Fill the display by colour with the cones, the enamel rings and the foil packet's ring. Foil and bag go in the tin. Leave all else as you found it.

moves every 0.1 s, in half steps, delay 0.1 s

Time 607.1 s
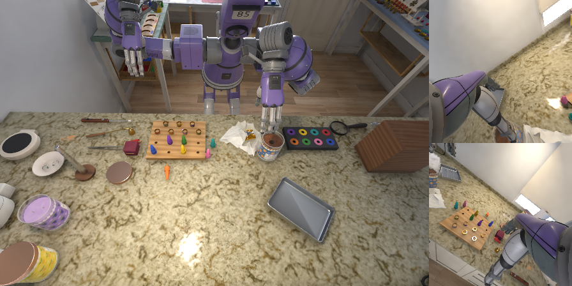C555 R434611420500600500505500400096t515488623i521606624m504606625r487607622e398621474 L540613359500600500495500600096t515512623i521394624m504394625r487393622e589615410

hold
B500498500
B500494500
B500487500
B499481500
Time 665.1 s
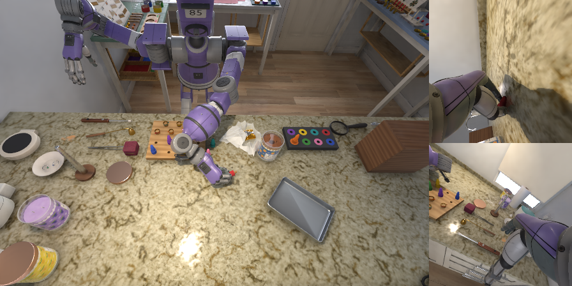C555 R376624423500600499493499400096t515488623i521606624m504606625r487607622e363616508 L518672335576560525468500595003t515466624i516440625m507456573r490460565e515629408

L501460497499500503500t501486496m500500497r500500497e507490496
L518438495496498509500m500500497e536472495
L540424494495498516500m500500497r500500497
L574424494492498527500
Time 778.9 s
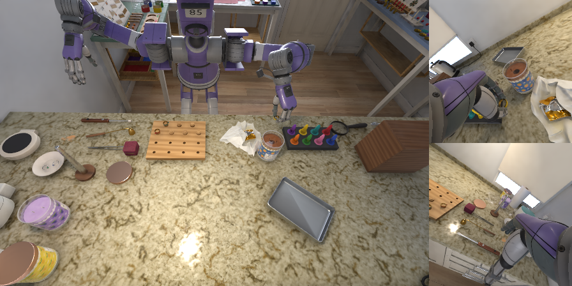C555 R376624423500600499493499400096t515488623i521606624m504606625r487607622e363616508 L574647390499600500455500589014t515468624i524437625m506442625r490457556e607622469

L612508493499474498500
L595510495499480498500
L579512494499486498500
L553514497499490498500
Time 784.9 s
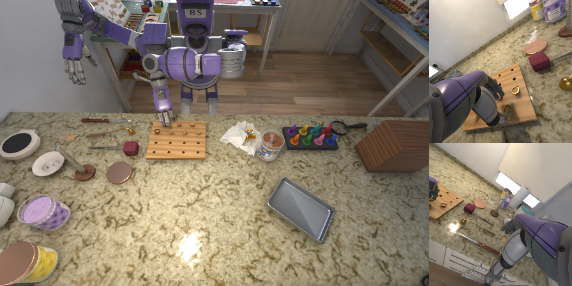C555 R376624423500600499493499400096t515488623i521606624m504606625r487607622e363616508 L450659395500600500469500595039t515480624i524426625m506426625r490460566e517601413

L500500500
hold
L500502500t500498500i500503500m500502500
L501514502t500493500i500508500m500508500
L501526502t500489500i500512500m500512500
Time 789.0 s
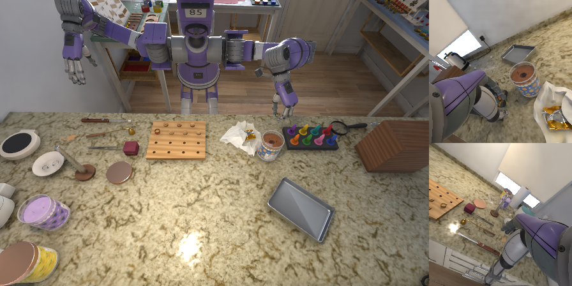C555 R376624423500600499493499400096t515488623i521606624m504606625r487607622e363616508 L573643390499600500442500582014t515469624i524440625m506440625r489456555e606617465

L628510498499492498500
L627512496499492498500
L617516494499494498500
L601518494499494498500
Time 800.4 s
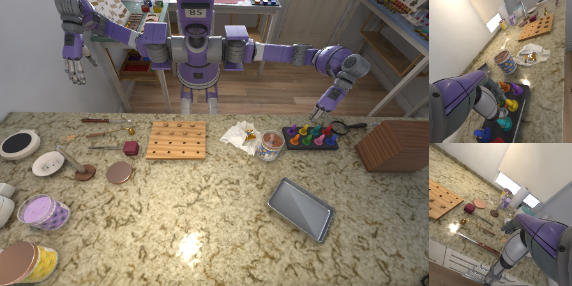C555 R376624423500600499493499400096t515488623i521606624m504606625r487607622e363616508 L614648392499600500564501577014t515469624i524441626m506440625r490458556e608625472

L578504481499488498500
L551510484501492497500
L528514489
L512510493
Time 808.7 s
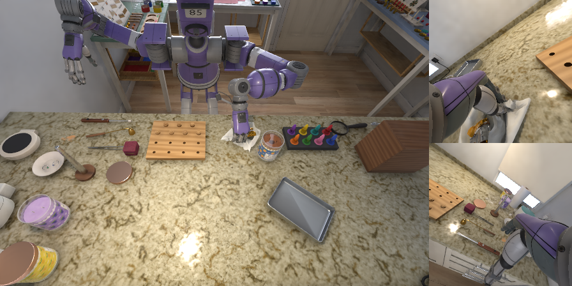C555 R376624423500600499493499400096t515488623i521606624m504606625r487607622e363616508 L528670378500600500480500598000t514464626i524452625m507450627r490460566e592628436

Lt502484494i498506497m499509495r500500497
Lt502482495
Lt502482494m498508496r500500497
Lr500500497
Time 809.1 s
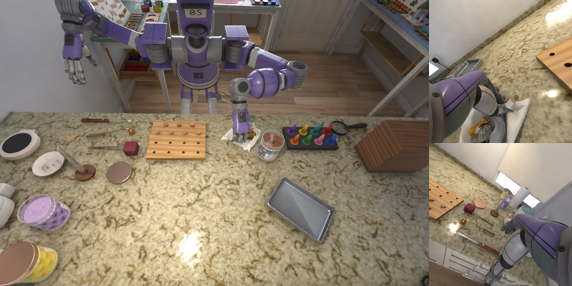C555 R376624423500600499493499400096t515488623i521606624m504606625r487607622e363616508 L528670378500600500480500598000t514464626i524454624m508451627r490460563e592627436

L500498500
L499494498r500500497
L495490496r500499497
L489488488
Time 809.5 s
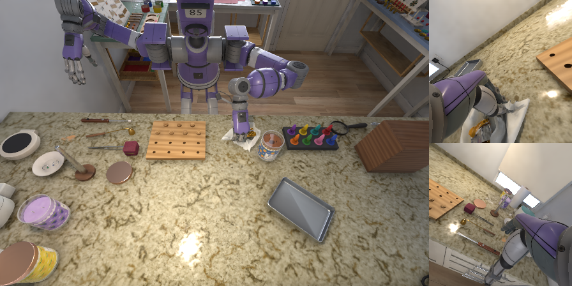C555 R376624423500600499493499400096t515488623i521606624m504606625r487607622e363616508 L528669378500600500480500598000t513464626i524454624m506451626r490460560e592627436

L482488480r500499497
L480492475r500499498
L479498473
L482500475r500499499e481490481
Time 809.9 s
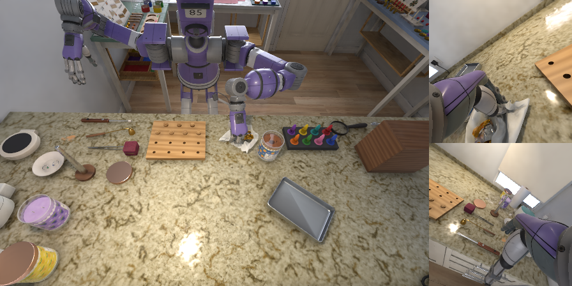C555 R376624423500600499493499400096t515488623i521606624m504606625r487607622e363616508 L525667373500600500481500598000t513464626i524454624m506451626r490458557e589626432

L486500482r500499499e489492488
L493498490
hold
hold
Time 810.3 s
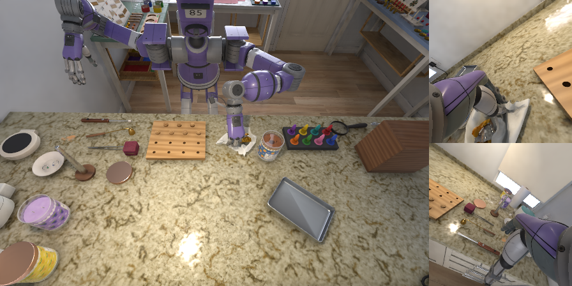C555 R376624423500600499493499400096t515488623i521606624m504606625r487607622e363616508 L522667370500600500480500598000t513464626i524454624m506451626r490457556e586625429

hold
L498498492
L495496482
L489496467
L486496453
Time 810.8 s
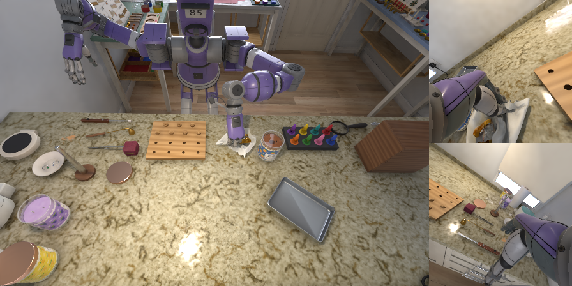C555 R376624423500600499493499400096t515488623i521606624m504606625r487607622e363616508 L522666368500600500480500598000t513464626i524454624m506451626r490457556e585625428

L486500448
L487502450
L489500463
L494498476
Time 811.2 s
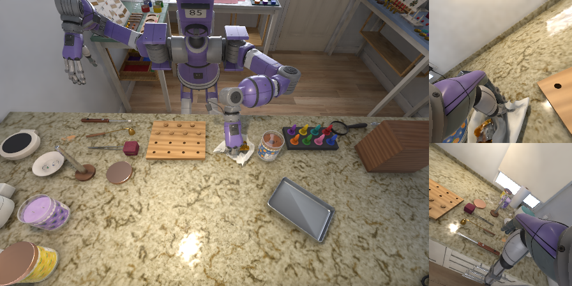C555 R376624423500600499493499400096t515488623i521606624m504606625r487607622e363616508 L519666358500600500480500598000t513464626i524454624m506451626r490457556e579626423

L496498488
hold
L500500500
hold
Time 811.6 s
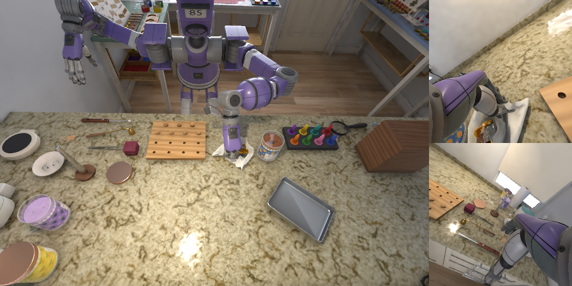C555 R376624423500600499493499400096t515488623i521606624m504606625r487607622e363616508 L518666355500600500480500598000t513464626i524454624m506451626r490457556e577626421

L500498500
L501488497
L500480491
L500478479
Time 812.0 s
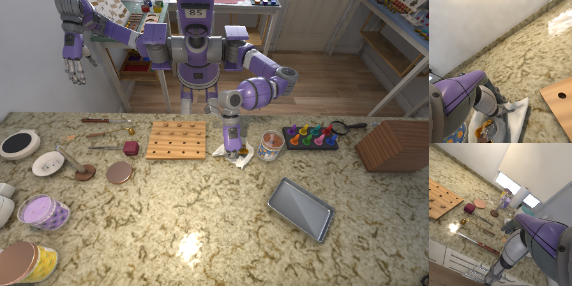C555 R376624423500600499493499400096t515488623i521606624m504606625r487607622e363616508 L518665355500600500480500598000t513464626i524454624m506451626r490457556e577625421

L502482465e484482491
L503488446e473488483
L503492433e466494479
L500496428
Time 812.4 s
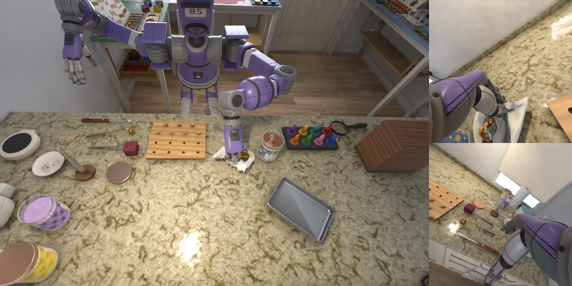C555 R376624423500600499493499400096t515488623i521606624m504606625r487607622e363615508 L518661347500600500481500598000t513464626i524454624m506451626r490457556e573622419

L497494431
L498498445
L501500463
L501500481
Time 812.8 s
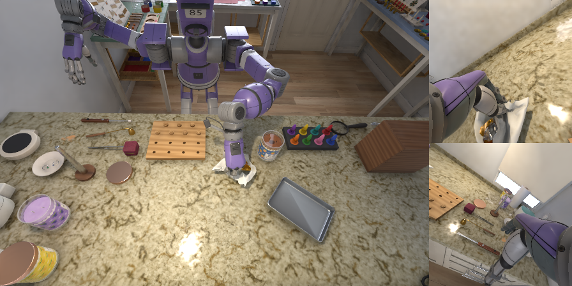C555 R376624423500600499493499400096t515488623i521606624m504606625r487607622e363616508 L518660334500600500481500598000t513464626i524454624m506451626r490457556e564622414

hold
hold
hold
L499492498503500494500
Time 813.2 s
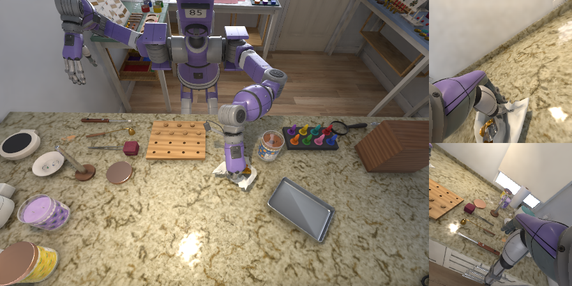C555 R376624423500600499493499400096t515488623i521606624m504606625r487607622e363616508 L518660331500600500481500598000t513464626i524454624m506451626r490457556e562623413

L498484496508500489500
L496476497512500484500
L499476498515500481500
L499476498513500482500
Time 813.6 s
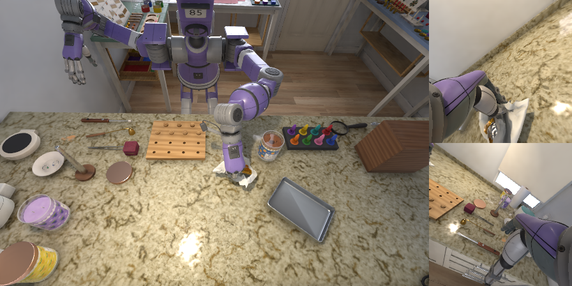C555 R376624423500600499493499400096t515488623i521606624m504606625r487607622e363616508 L518657331508599506480496598000t513464626i524454624m506451626r490457556e557620411

L499480498512500484500
L499486498
L500496500503500496500
hold
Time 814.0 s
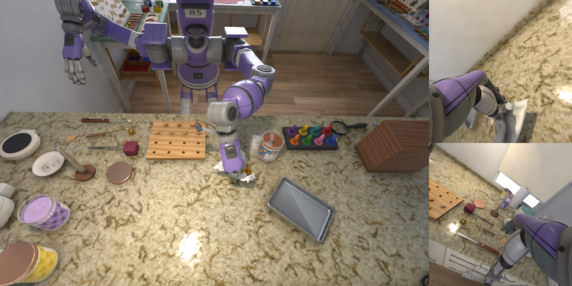C555 R376624423500600499493499400096t515488623i521606624m504606625r487607622e363616508 L518653331517598513480491597000t513464626i524454624m506451626r490457556e549616410

L500500500
hold
hold
hold
L500500513
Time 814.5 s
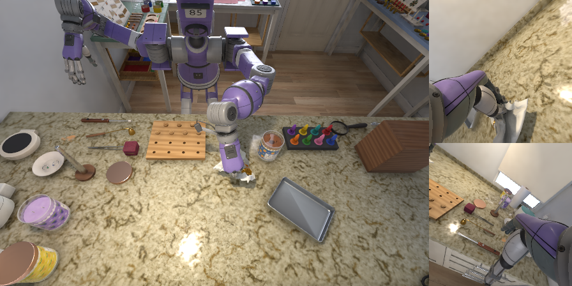C555 R376624423500600499493499400096t515488623i521606624m504606625r487607622e363616508 L518653331518598513480490597000t513464626i524454624m506451626r490457556e548616409

L501498527
L500498543e542494514
L499498557e547492516
L500502568e554498521
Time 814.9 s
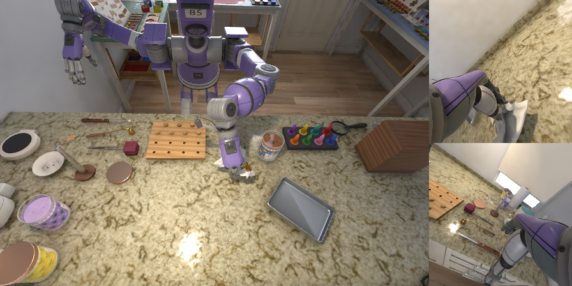C555 R376624423500600499493499400096t515488623i521606624m504606625r487607622e363616508 L518653336518598513480491598000t513464626i524454624m506451626r490457556e554615411

L501506574e552504520
L504506571e548500522
L504502568
L509500568
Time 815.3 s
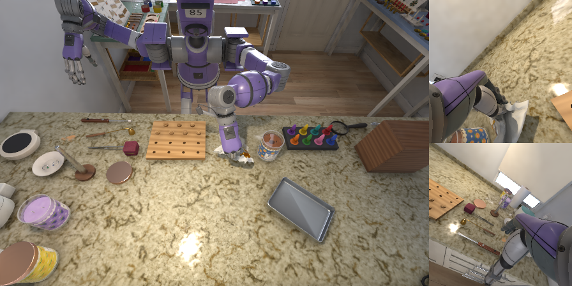C555 R376624423500600499493499400096t515488623i521606624m504606625r487607622e363616508 L519654351518598512480491598000t513464626i524454624m506451626r490457556e565615415

L517502570
L523504569501500502500
L525508564
L527516556498500505500
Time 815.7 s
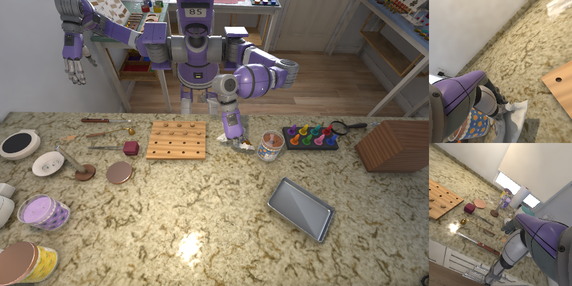C555 R376624423500600499493499400096t515488623i521606624m504606625r487607622e363615508 L522654365517598512480492598000t513464626i524454624m506451626r490457556e574616421

L530524548496500509500
L528532540493500513500
L522536529490500515500e549524544
L509540513488500516500e538522537
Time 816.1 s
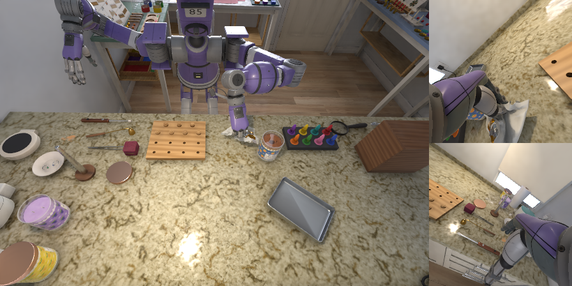C555 R376624423500600499493499400096t515488623i521606624m504606625r487607622e363615508 L528659376511599508481494598000t513464626i524454624m506451626r490457556e585620429

L499542503490500515500
L494536501494500510500
L496530502497500506500
L498518501
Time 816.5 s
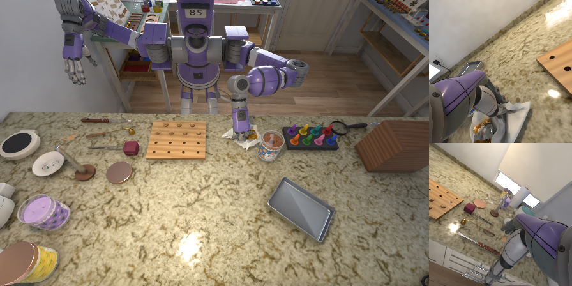C555 R376624423500600499493499400096t515488623i521606624m504606625r487607622e363616508 L528667377502600501481499598000t513464626i524454624m506451626r490457556e591625434

hold
hold
hold
hold
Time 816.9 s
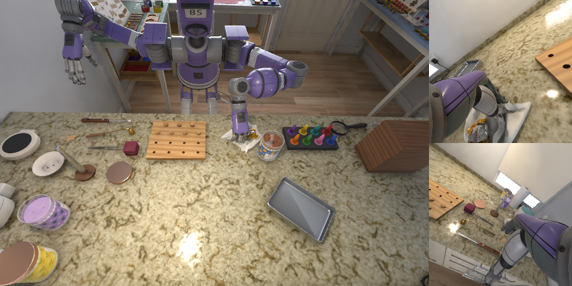C555 R376624423500600499493499400096t515488623i521606624m504606625r487607622e363616508 L528669377500600500481500598000t513464626i524454624m506451626r490457556e591627435

Lt502486496i499501500m500504497r500500501
L500498500t502499498i502489502m501491499r500502505
L500496500t502513499i501479502m501481499r500502508
L501494502t501518500i500474501m500478500r500500507
L501494502t500518500i499479499m500482500r500501506
L501492502t500509500
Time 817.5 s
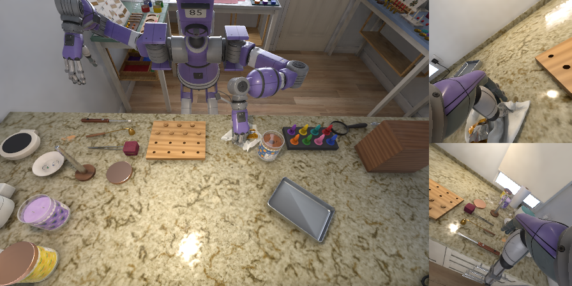C555 R376624423500600499493499400096t515488623i521606624m504606625r487607622e363616508 L528668378500600500481500598021t515473625i525437627m507435626r490459563e591626435

L500478500t500503499i499496499
L498462501
L496450502500508496500
L496448500499518489500
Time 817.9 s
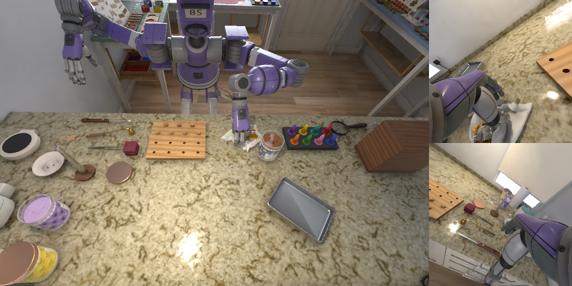C555 R376624423500600499493499400096t515488623i521606624m504606625r487607622e363616508 L528664378500600500481500598040t515481624i524426625m507426625r490460566e591624435

L498458496497530481500
L500474496496540475500
L502484495494546472500e504486507
L503488494491550471500e509488513
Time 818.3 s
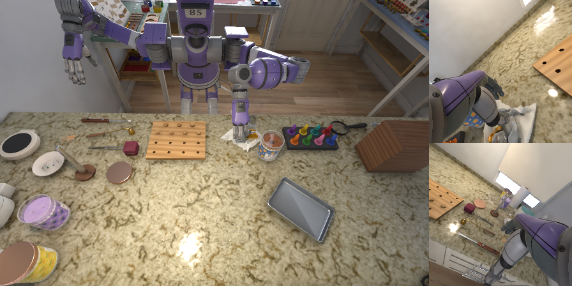C555 R376624423500600499493499400096t515488623i521606624m504606625r487607622e363616508 L528655377512599497501503600040t515481624i523426625m507426625r490460566e591621435

L503490494489550472500e513496516
L503494494486550474500e515502519
L504494491482548475500
L504496491481548476500
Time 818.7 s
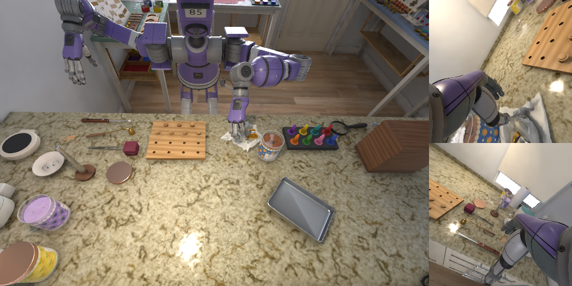C555 R376624423500600499493499400096t515488623i521606624m504606625r487607622e363616508 L529653375529594481538507592040t515481624i523426625m507426625r490460566e593619438

L507498492479550477500
L508500494476550481500
L511502494474550485500
L511502494473550487500
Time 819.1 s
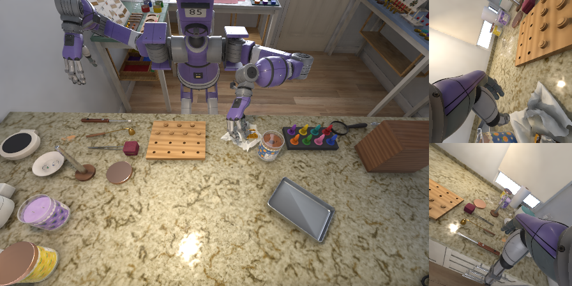C555 R376624423500600499493499400096t515488623i521606624m504606625r487607622e363615508 L530652373533583456570511571040t515481624i523426625m507426625r490460566e598622445

L511502492472550490500
L510506490470550491500
L510508490471550493500
L511510492471550497500
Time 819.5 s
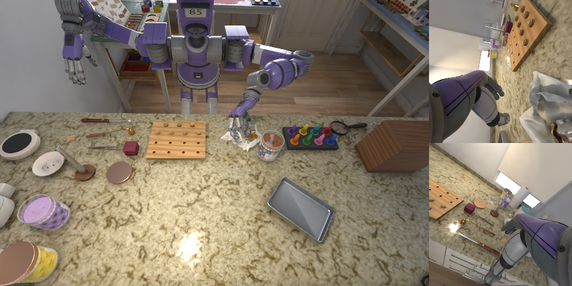C555 R376624423500600499493499400096t515488623i521606624m504606625r487607622e363615508 L532652370518569430591515538040t515481624i523426625m507426625r490460566e604626457

L511506492476540502500
L510504490480528501500
L507502492485524501500
L507504492485524501500
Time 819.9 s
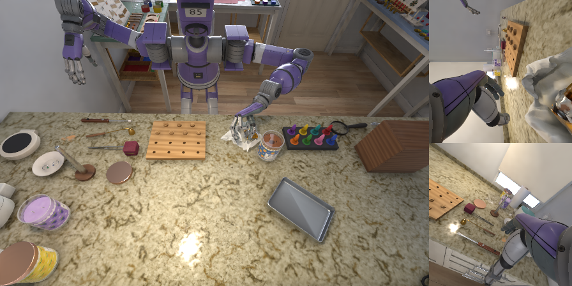C555 R376624423500600499493499400096t515488623i521606624m504606625r487607622e363615508 L533653368496555417598518507040t515481624i523426625m507426625r490460566e607628465

L509506491483526502500
L509506491484526504500
L507508492484526504500
L505516493487524505500
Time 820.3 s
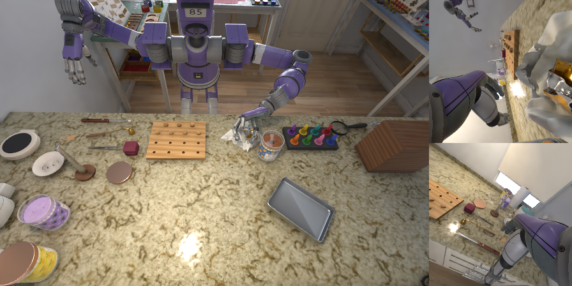C555 R376624423500600499493499400096t515488623i521606624m504606625r487607622e363615508 L534653366479546414597520487040t515481624i523426625m507426625r490460566e607632465

L504524495488520504500e494540494
L503528496493510504500
L500526500
L500514500
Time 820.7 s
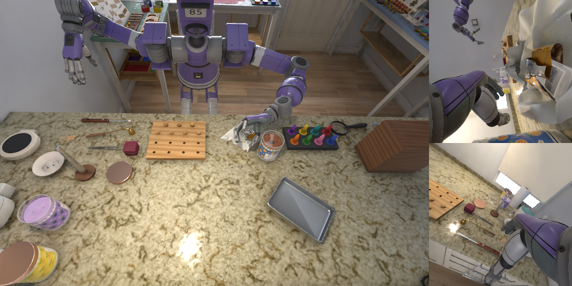C555 R376624423500600499493499400096t515488623i521606624m504606625r487607622e363615508 L535658365466538414594521473040t515481624i523426625m507426625r490460566e606639464

hold
hold
L501494502505492497500t500501500i500498500m500498500
L501490506511484494500t500507500i500493500m500493500e506484511
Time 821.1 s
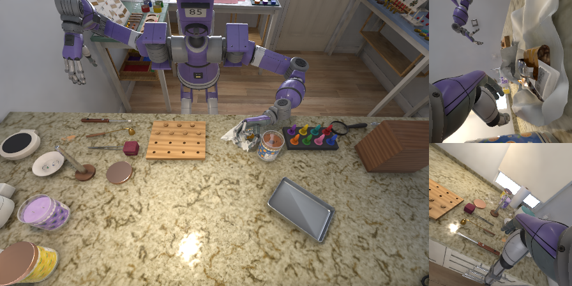C555 R376624423500600499493499400096t515488623i521606624m504606625r487607622e363615508 L535659365466538414594522473040t515481624i523426625m507426625r490460566e606640464

L503486514517478493500t500510500i500489500m500489500
L505486518520474494500
L508486519520470494500
L508490519522470495500
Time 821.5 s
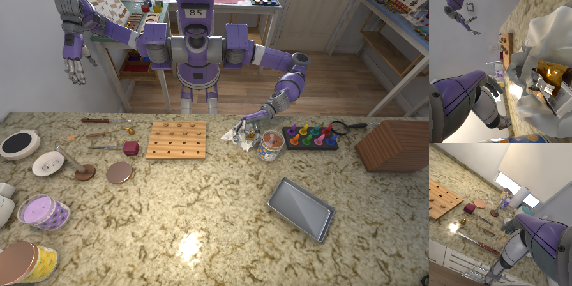C555 R376624423500600499493499400096t515488623i521606624m504606625r487607622e363616508 L536657367481548414598519489058t515489624i524416625m507416625r490460566e607635467

L507492517524468498500
L508492514527464499500
L508492514528462501500
L508492511529462503500
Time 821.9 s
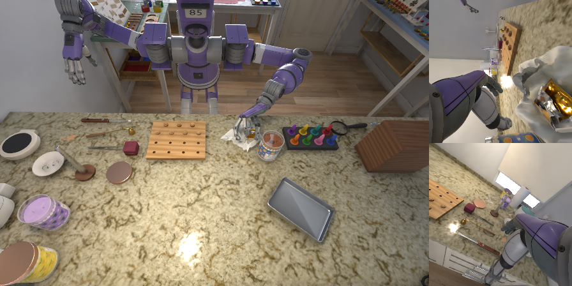C555 R376624423500600499493499400096t515488623i521606624m504606625r487607622e363616508 L538656371502563422597516516062t515491624i524415625m507414625r490460566e608630468

L508494511528460506500
L509494513526460506500
L512496514527460508500
L509496513528462510500
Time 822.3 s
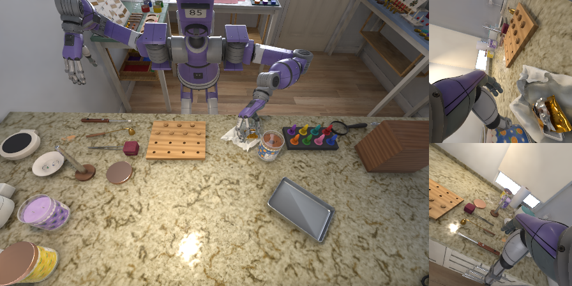C555 R376624423500600499493499400096t515488623i521606624m504606625r487607622e363616508 L541655374520577439588513545062t515491624i524415625m507414625r490460566e607629464

L509498513527462513500
L509498513524462515500
L512498514522462516500
L513500516523462517500
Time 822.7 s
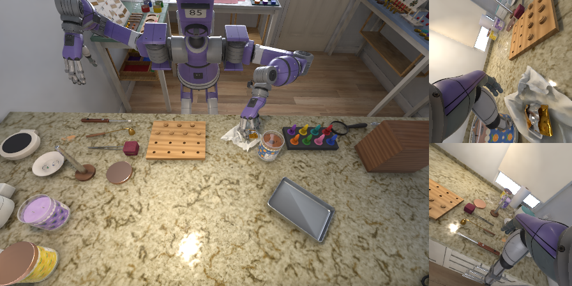C555 R376624423500600499493499400096t515488623i521606624m504606625r487607622e363616508 L543655378526589462571509570062t515491624i524415625m507414625r490460566e605628459

L513502516522462520500e496486493
L515502515520462521500e500492500
L516502514518462522500e503498505
L517504516517462523500e502498508
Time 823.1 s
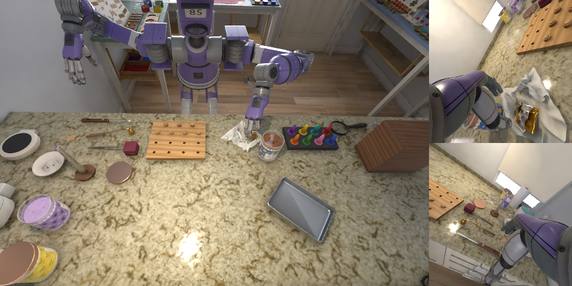C555 R376624423500600499493499400096t515488623i521606624m504606625r487607622e363616508 L546655382520596483547505588062t515491624i524415625m507414625r490460566e605626458

L517504516512462523500
L516510517510468522500
L513514516508472519500
L508514511507482512500
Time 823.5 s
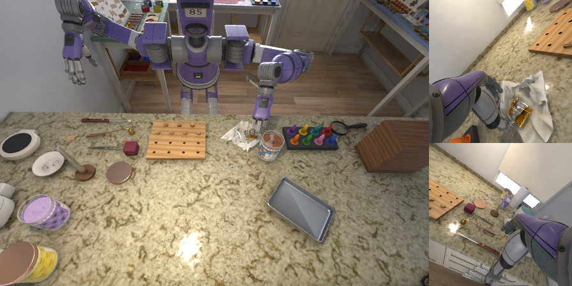C555 R376624423500600499493499400096t515488623i521606624m504606625r487607622e363615508 L549657386506600497522502598062t515491624i524415625m507414625r490460566e606626462

L505514504504490507500
hold
hold
L498502501
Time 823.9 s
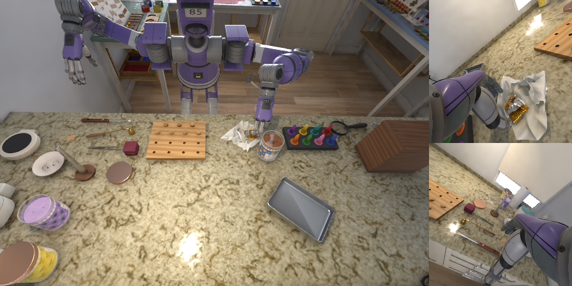C555 R376624423500600499493499400096t515488623i521606624m504606625r487607622e363615508 L550659387500600500512500599062t515491624i524415625m507414625r490460566e606627464

L496518500500496500500
L494534501500494500500
L496540500500492500500
L497536499
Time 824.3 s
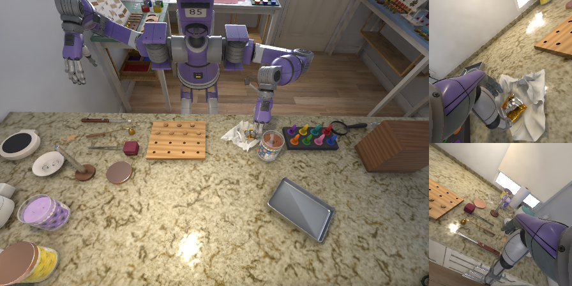C555 R376624423500600499493499400096t515488623i521606624m504606625r487607622e363615508 L549663388500600500510500600062t515491624i524415625m507414625r490460566e606628463

L498532501
L499524503500498500500
L501514502
hold
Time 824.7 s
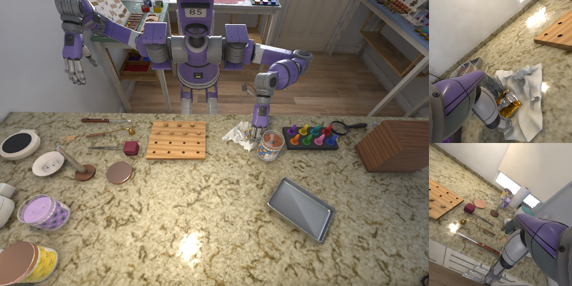C555 R376624423500600499493499400096t515488623i521606624m504606625r487607622e363615508 L549670388500600500507500600062t515491624i524415625m507414625r490460566e606630464

hold
hold
L500500500t500492500i500506500m500506500
L500502500t500487500i500512500m500511500
Lt500487500i500512500m500512500
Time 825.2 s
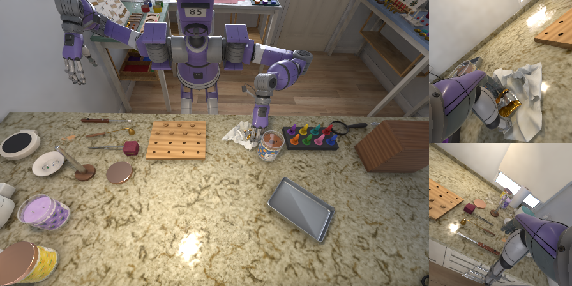C555 R376624423500600499493499400096t515488623i521606624m504606625r487607622e363615508 L549670388500600500507500600060t515490624i523415625m507415625r490460566e606630464

Lt500499500i500501500m500501500
Lt500496500i500501500m500502499r500500499
Lt501492499i500503500m500503499r500500497
hold
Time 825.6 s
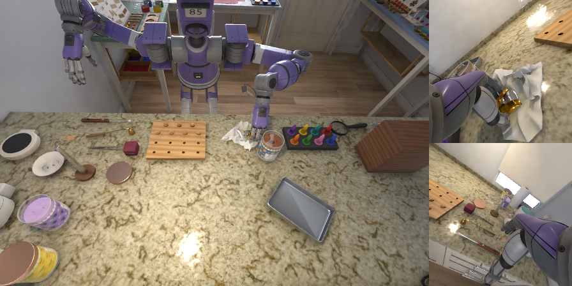C555 R376624423500600499493499400096t515488623i521606624m504606625r487607622e363615508 L549671388500600500507500600043t515481624i524423625m507423625r490460566e606630464

Li500504500m500504500r500500497
Lt500495499i500504499m500504499r500500497
Lm500504500
Li500503500r500500497
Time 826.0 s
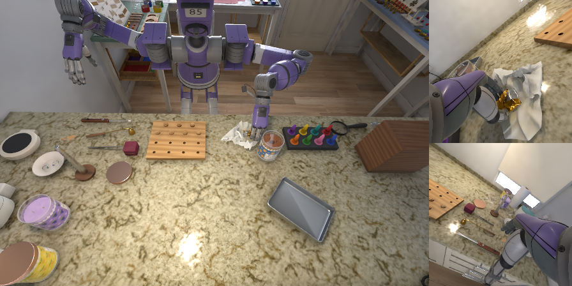C555 R376624423500600499493499400096t515488623i521606624m504606625r487607622e363615508 L549671388500600500507500600028t516472623i524429625m507429624r490460562e606630464

Lt500499500r500499497
Lt500501501
Lr500498499
L500498500t500502501r500499501
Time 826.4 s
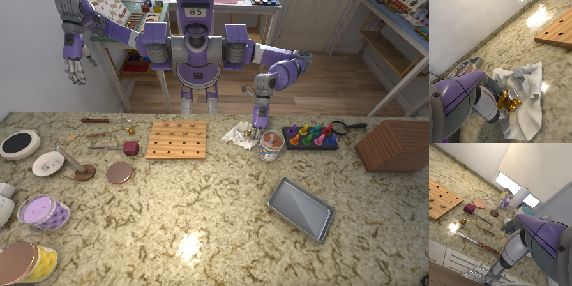C555 R376624423500600499493499400096t515488623i521606624m504606625r487607622e363615508 L549671388500600500507500600023t516470623i524432625m506432624r490459558e606630464

L500494500r500500503
L501490502r500501503
L499482503t500501500r500501503
L499476503t499506501i500497501m500497501r500501505
